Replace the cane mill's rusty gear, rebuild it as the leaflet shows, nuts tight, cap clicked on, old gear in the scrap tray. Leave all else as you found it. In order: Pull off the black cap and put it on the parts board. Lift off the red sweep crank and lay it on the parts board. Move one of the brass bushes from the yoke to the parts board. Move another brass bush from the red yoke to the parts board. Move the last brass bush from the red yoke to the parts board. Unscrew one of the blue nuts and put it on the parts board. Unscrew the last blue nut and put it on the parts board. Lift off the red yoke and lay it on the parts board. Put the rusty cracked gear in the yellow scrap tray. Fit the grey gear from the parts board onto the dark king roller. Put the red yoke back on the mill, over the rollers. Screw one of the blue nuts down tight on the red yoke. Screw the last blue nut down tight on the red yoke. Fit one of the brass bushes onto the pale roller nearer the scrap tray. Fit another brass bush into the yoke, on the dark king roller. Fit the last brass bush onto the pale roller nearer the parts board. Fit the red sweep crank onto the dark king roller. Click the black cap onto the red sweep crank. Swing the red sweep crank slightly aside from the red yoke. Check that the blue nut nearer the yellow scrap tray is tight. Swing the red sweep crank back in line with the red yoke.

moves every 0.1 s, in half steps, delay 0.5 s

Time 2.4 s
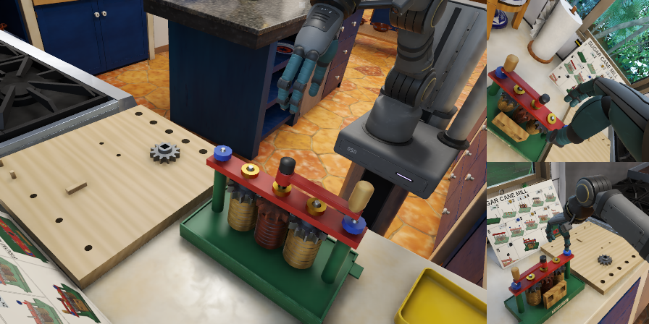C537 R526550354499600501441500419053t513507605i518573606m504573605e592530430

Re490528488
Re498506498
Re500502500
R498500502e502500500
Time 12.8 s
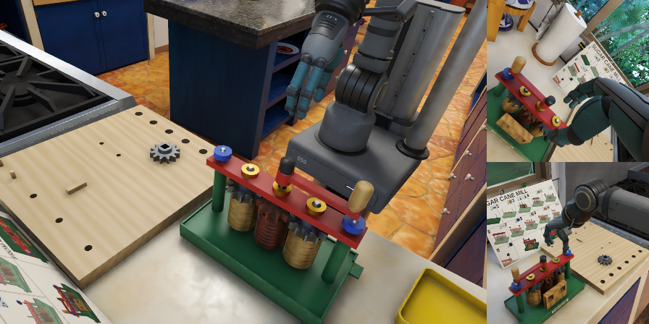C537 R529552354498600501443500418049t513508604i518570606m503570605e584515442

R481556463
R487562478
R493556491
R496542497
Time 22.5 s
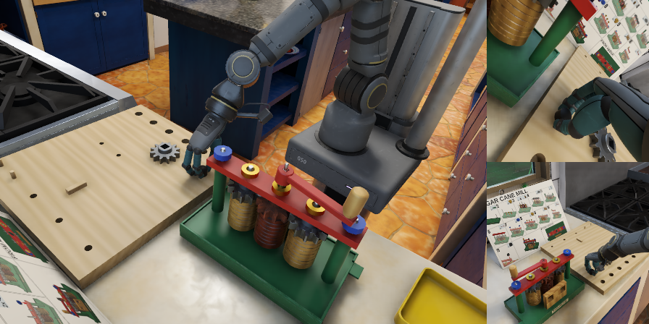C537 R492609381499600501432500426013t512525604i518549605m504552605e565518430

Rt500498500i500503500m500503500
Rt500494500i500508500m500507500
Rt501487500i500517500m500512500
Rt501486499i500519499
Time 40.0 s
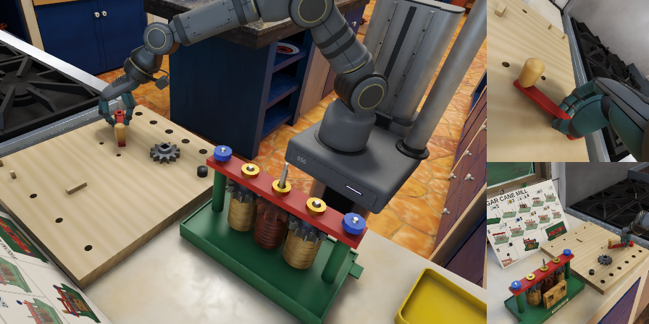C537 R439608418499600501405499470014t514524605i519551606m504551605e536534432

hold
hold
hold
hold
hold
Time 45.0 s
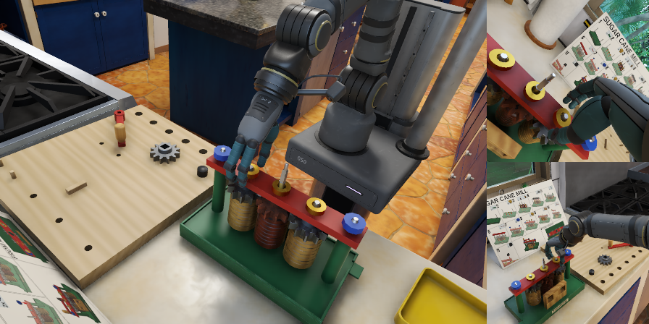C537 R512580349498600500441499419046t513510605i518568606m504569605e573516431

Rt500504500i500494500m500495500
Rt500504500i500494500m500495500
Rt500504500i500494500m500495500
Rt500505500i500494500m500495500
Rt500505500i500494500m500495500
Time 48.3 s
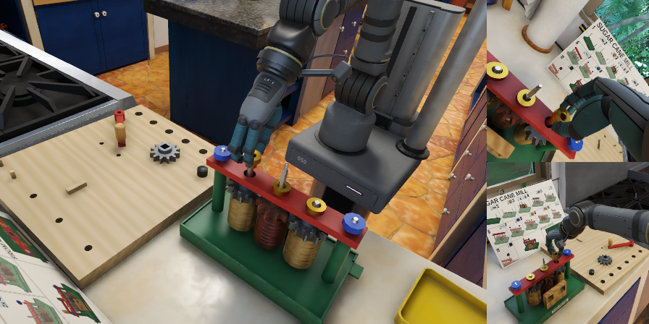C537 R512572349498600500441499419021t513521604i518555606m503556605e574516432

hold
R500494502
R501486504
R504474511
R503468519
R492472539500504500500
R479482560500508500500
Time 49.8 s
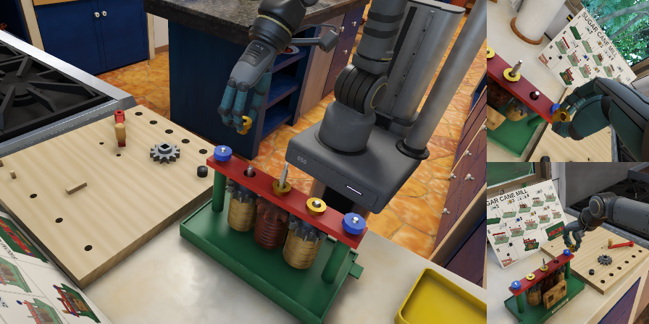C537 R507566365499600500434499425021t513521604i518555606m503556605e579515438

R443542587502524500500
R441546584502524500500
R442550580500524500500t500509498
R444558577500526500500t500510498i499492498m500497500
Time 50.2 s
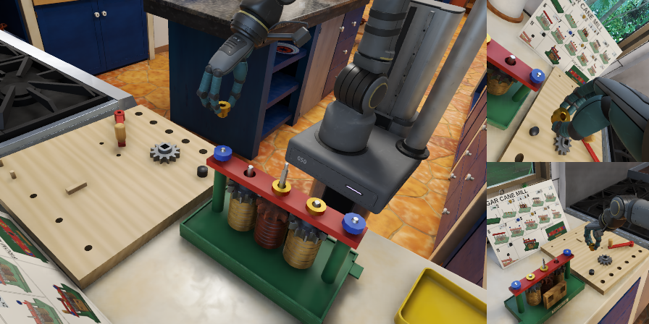C537 R498570382498600500424499435021t513521604i518555606m503556605e582515441

R452572566500524500500t501511498i499491498
R462584553502522500500t501510498i500492498
R475588535t501511497i500491497m501497499
R485584518502508500500
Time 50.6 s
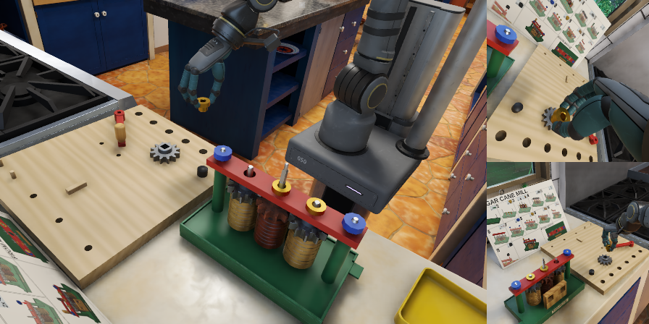C537 R488577397499600501415499447021t513521604i518555606m503556605e580515441

R493572507
R498558502t502511497i499492498
R500542500t502510498i499494498m500498499
R500526500t502508498
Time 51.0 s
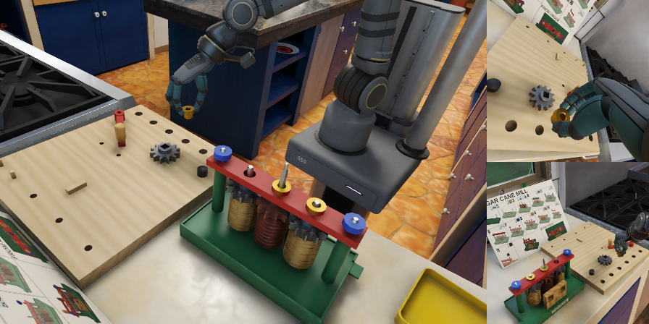C537 R480590408499600501408500460021t512522604i518555606m503555605e574515439

R500514500
hold
Ri499494499
hold
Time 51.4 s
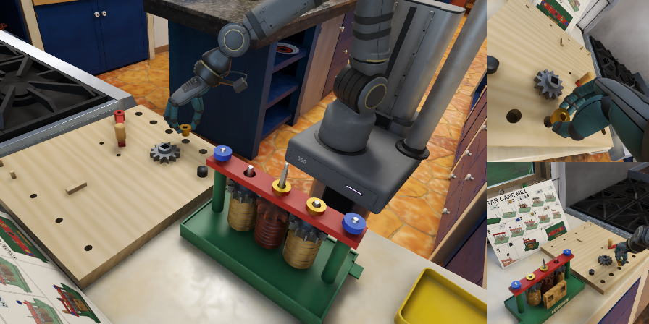C537 R479603410499600502408500462021t512522604i518554605m504555605e568516436

hold
R498500498
R498504498
R499506496
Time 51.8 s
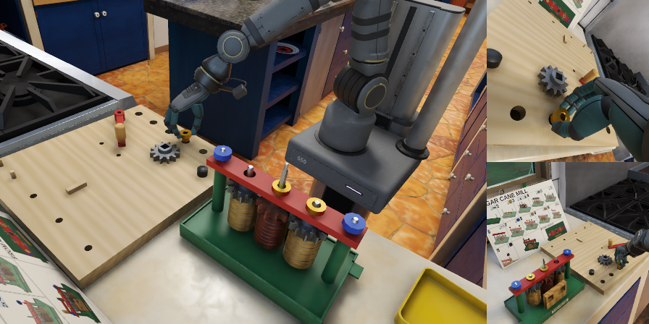C537 R479605410499600502408500462021t513521604i518554605m503555605e566517435

R500508498
R500510500
R500510500
R500510500
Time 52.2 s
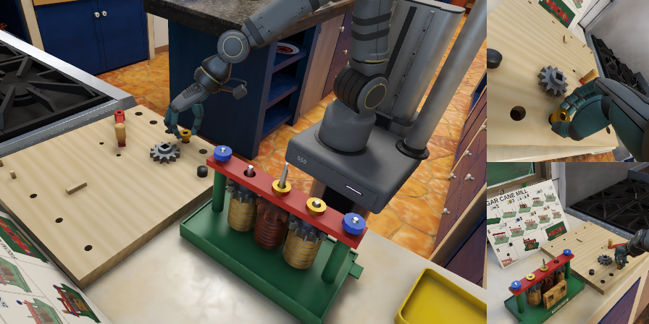C537 R479605410499600502408500462021t513521604i518555606m503555605e566517435

R500510498
R500510500
R498510500
hold
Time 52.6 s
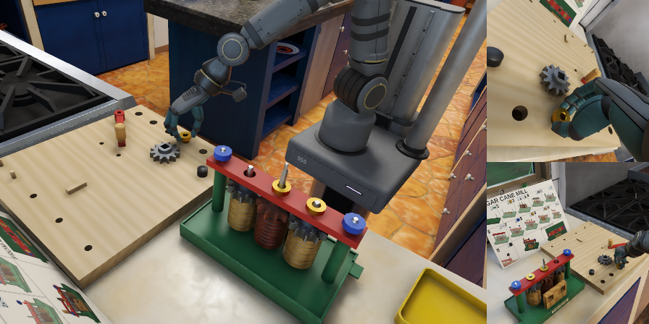C537 R479607410499600502408500462021t513521604i518555606m503555605e565517435

R500500500t500510498i500493498
hold
hold
hold
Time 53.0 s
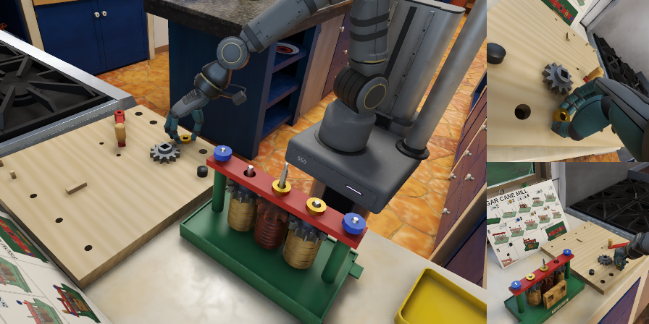C537 R479609409499600502408500462021t513521604i518555606m503555605e564517435

hold
hold
Rt501506499i499496499m500499500
Rt500501500i500499500
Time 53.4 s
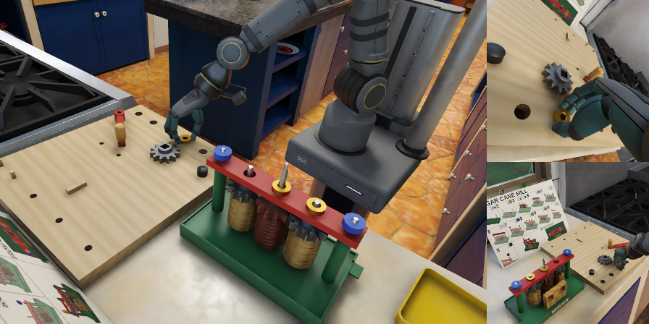C537 R479609409499600502408500462021t512521604i518554606m503555605e564517435

Rt500499500i500501500m500501500
R498500500t500499500i500502500m500502500
Rt500498500i500503500m500503500
Rt500498500i500503500m500503500
Rt500493500i500511500m500507500
Rt501492500i500515499m500509500
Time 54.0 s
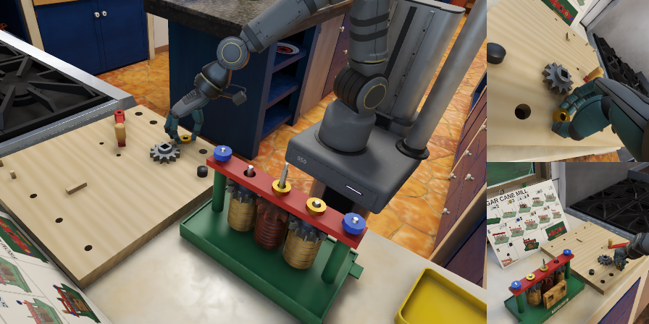C537 R479609409499600502408500462022t512521604i518555606m503556605e564517435

Rt501494500i499514499
Ri499507499
Ri500499500
Ri500496500
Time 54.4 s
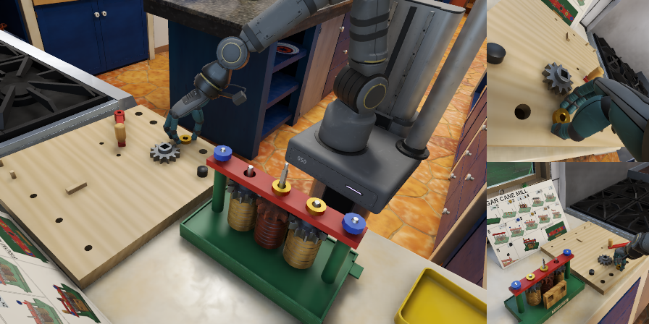C537 R479609409499600502408500462027t512518605i518557606m503558605e564517434

hold
hold
R500494500
R500488500
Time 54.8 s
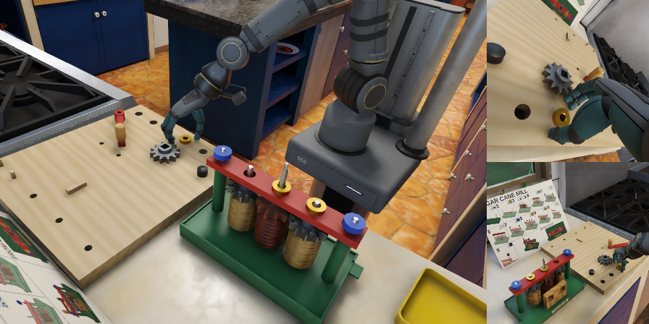C537 R479609409499600502408500462045t513511605i518572605m503567605e564517434

R500476500
R498464500
R498450500
R498438500
R500424498
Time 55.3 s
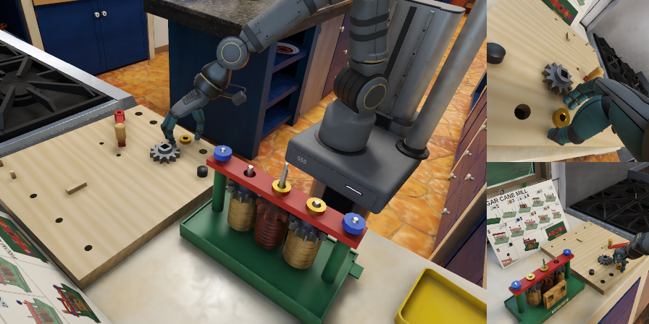C537 R479609409499600502408500462044t513511605i518568605m503567605e564517435

R500410498498498500500
R503398494500492500500
R505390491500486500500
R514390476500482500500
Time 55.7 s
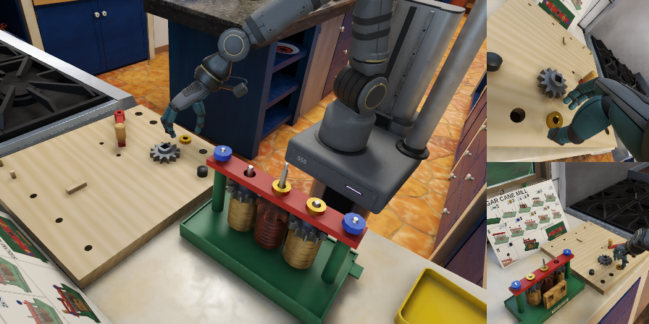C537 R479604409499600502408500462044t513511605i518568605m503567605e567516435

R524396459500480500500
R537412439500478500500
R547428424500478500500
R555450411500478498500
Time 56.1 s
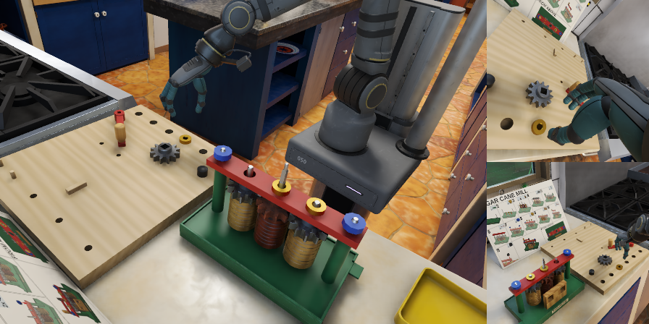C537 R479588409499600501408499460044t513511605i518568605m503567605e573515439

R559466403500478498500
R561482402500478498500
R563490400498478500500
R563492400498478500500
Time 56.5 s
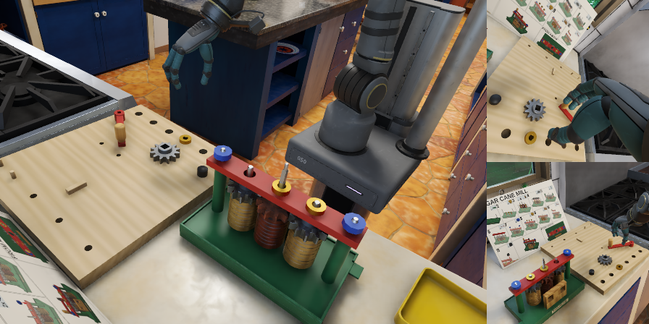C537 R483570403498600501413499450044t513511605i518568605m503567605e578515441

R563492400500480500500
R563492400500480500500
R563494400500478500500
R563494400498478500500
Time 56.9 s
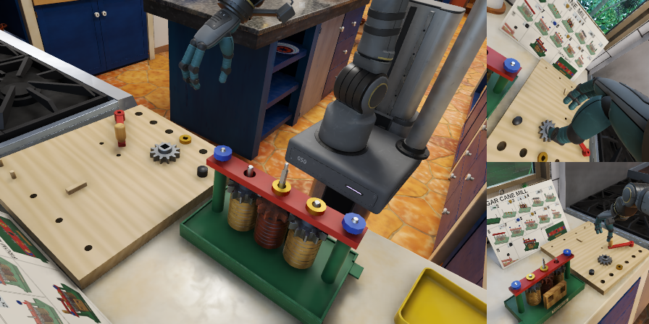C537 R493562387499600502421500439044t513511605i518568605m503567605e581515441

R563494400498478498500
R563496398498484498500
R560506404500488500500
R547532424
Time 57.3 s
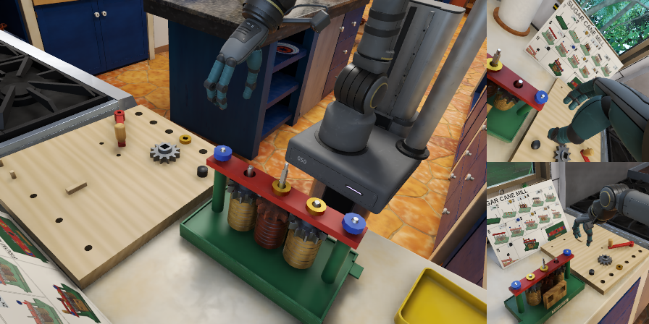C537 R505561369498600501429500429044t513511605i518568605m503567605e581515440

R532558450
R514574476
R503574490
R500562498
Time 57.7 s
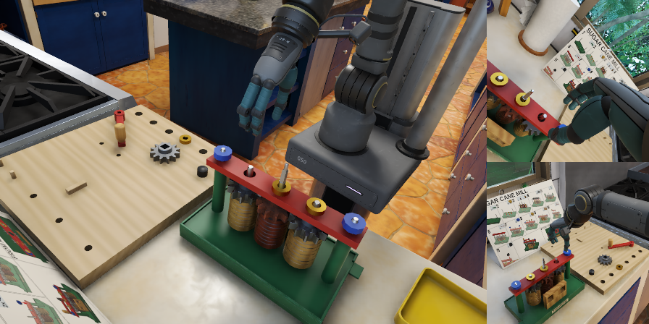C537 R516560352499600501439500421044t513511605i518568605m503567605e578515435

R498550502
R498534502
R496522501
R498512500
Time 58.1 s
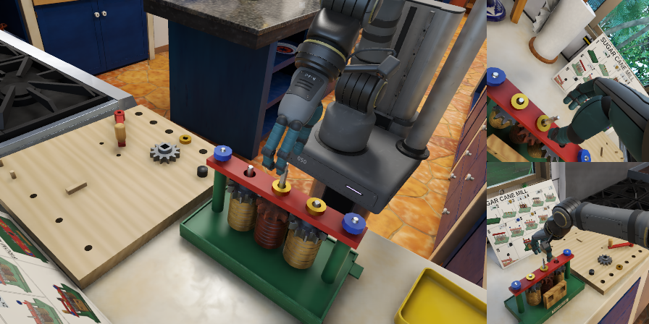C537 R523568341498600501441500419044t513511605i518568605m503567605e576516431

hold
hold
hold
R498498502t500503500i500497500m500497500
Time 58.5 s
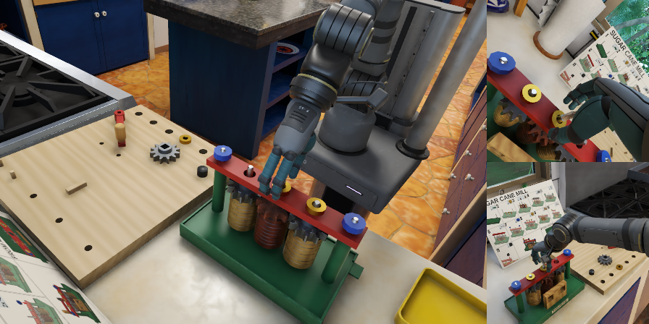C537 R523578341498600501441500419044t513511605i518568605m503567605e575516430

R497498504t500505500i500495500m500495500
Rm500495500
R500500502t500504500i500495500m500495500
Rt500504500i500496500m500495500
Rt500504500i500496500m500495500
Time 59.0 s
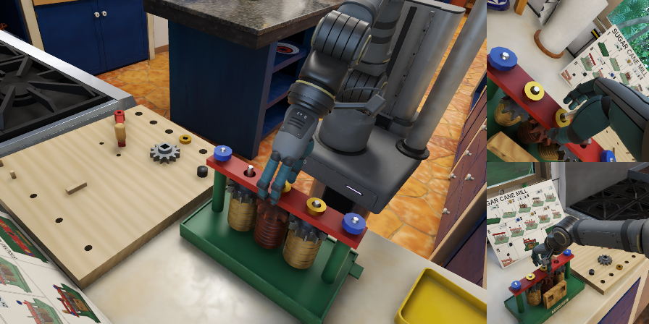C537 R523579340498600501441500419044t513511605i518568605m503567605e575516429

Rt500504500i500496500m500495500
Rt500505500i500496500m500499500
Rt500505500i500496501
Rt499500500i500496501
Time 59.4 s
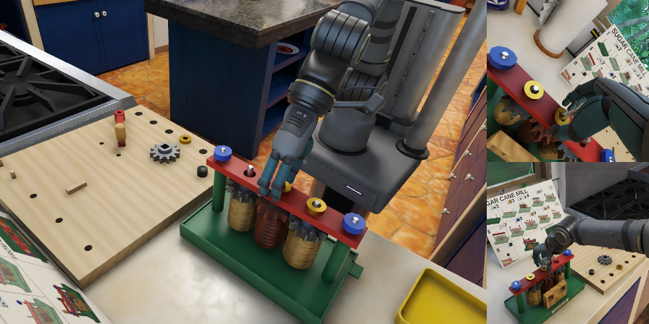C537 R523579341498600501441500419033t513516605i518562605m503561605e575516430

Rt500501500i501500500
Rt500506499i500498499m500497499
Rt501511498i500496498m500496499
Rt501509498
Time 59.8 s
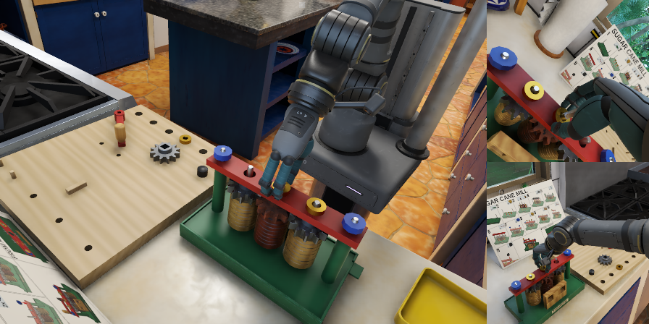C537 R523579341498600501441499419025t513520605i518557605m503559606e575516430

hold
Rt500508498
Rt500510497i499495499m501495498
R498498502
R498496502t501510497
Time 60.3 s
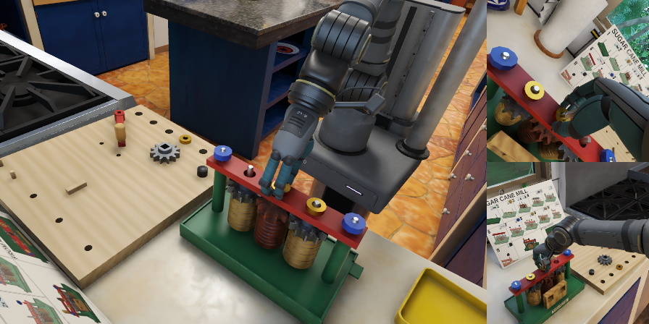C537 R524579341498600501441499419024t513521605i518557605m503559606e575516430

R498492500i500494498m500497499
R498488500
R498486500
R498486502
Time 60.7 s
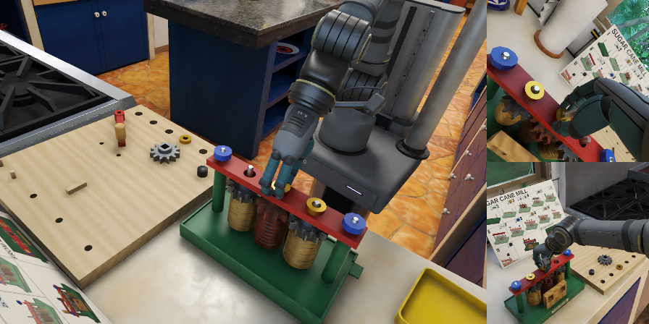C537 R524579341498600501441500419022t513522604i518556605m503558605e575516430

R498486500
R498484500
R498484500
R498484500
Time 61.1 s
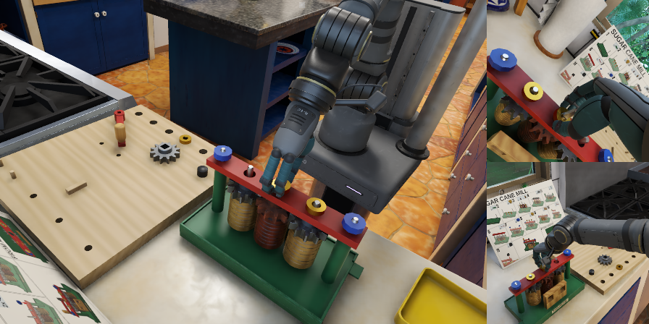C537 R524578341498600501441500419021t513523604i518556605m504557605e575516430

R498484500
R498484500
R500486500
R500486502
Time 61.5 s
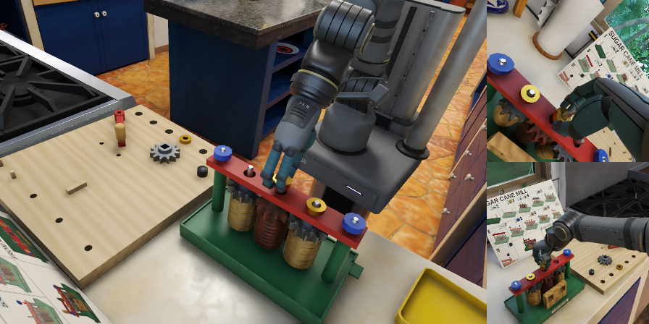C537 R523575341498600501441500419021t513523604i518556605m503557605e575516430

R500486500
R498484500
R498484500
R498486502
